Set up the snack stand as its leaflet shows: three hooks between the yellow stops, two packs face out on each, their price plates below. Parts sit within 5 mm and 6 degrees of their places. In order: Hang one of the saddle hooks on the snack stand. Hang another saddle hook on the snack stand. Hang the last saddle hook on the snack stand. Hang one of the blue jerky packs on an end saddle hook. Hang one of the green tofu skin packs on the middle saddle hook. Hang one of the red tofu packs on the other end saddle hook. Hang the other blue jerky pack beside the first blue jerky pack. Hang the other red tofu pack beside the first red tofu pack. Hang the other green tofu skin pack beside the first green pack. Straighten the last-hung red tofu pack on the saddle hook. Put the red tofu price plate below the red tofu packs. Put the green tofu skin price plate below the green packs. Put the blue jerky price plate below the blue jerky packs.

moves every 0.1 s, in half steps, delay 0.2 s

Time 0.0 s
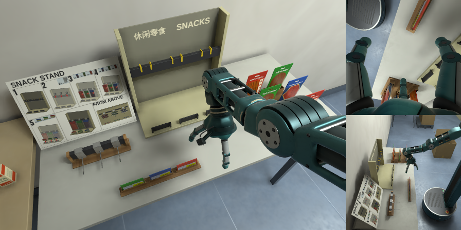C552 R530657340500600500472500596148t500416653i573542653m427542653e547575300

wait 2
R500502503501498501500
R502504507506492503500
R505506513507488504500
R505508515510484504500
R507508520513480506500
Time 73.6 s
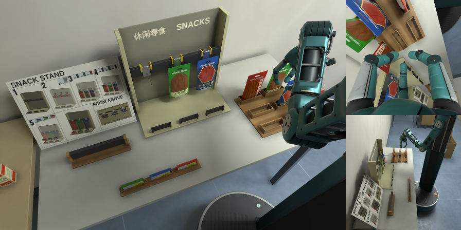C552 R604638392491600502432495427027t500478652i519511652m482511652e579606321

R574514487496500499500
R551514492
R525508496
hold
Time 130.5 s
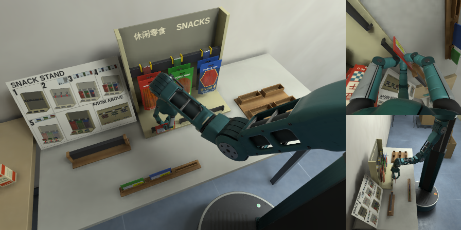C552 R482668372477597490439478424000t500494649i509505651m495503649e534611321

R489504517
R497500506
hold
hold
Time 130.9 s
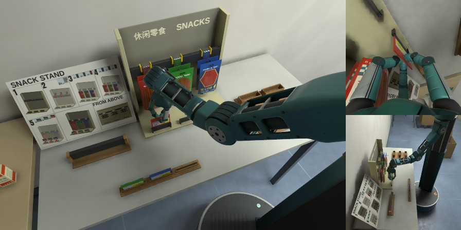C552 R479669378477597491439478424000t500494649i509505651m495503649e530607325

hold
R500502500
R500504497503500500500
R500508497504502501500
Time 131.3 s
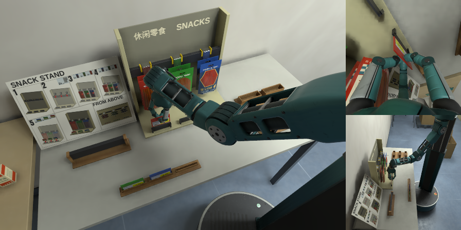C552 R479669378477597491439478424000t500494649i509505651m495503649e530607325

R500510497
R500512497501500501500
R500512500
R500512500
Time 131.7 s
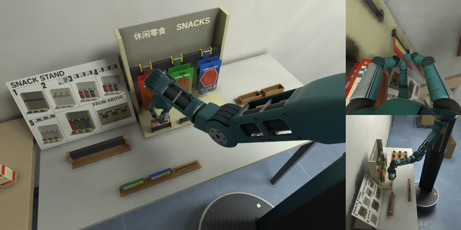C552 R479671377476597493439479424000t500494649i509505651m495503649e531608324

R500510500
R500510500
R500512500
R500512500
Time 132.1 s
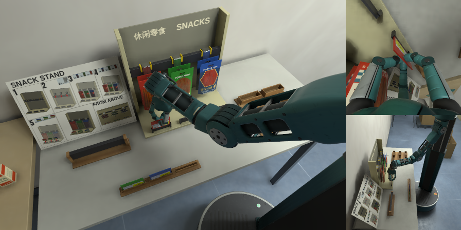C552 R479674377476597493439479423000t500494649i509505651m495503649e531608324

R500510500
R500510500
R500512500
R500512500
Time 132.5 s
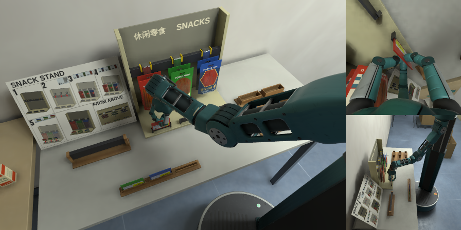C552 R479676377476597493439479423000t500494649i509505651m495503649e530608324

R500512500
R500510500
R500506500
hold
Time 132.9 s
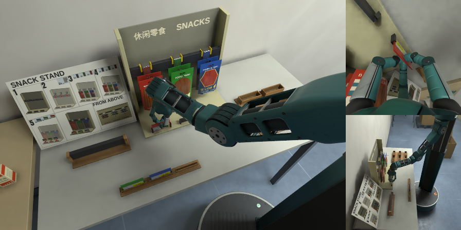C552 R479679377476597493439479423000t500494649i509505651m495503649e530608324

hold
R500500500t500519487i469482475m526485478
R500498500t500508495i482490488m513492490
Rt500494502i499500499m497502501
Rt500489503i506503501m490506503
Ri506504501m489506503
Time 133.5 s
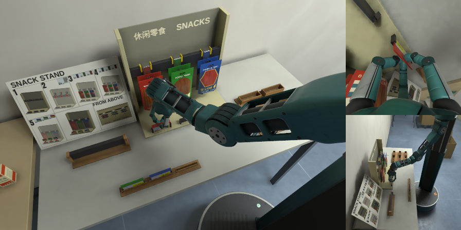C552 R479679377476597493439479423001t500492650i510506651m494503650e530608324

R500498500t500492502i506504501m490506503
R500490500t500497501i503502501m496502501
R500480500i500500501m500500501
R500474500t500501500m502499500
